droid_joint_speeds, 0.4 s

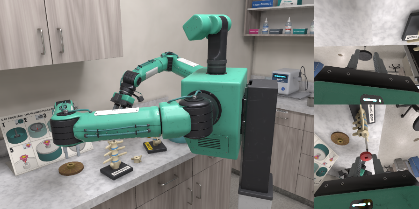R joints 104 33 -99 119 87 -51 22, 516 20 269, 22 53 -82, -92 39 0, 31. L joints 87 27 -94 77 92 -111 -172, 623 205 155, -34 31 -89, -67 -74 0, 38. Torso joints 760. Base. Camera -117 1036 679, 36 -89 -28, -93 -37 -3

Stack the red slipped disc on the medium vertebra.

[0.00, -0.10, -0.02, -0.07, -0.02, 0.02, 0.03, 0.78, 0.00, 0.00, 0.00, 0.00, 0.00, 0.00, 0.00, 0.66, 0.001, 0.000, 0.000, 0.000]
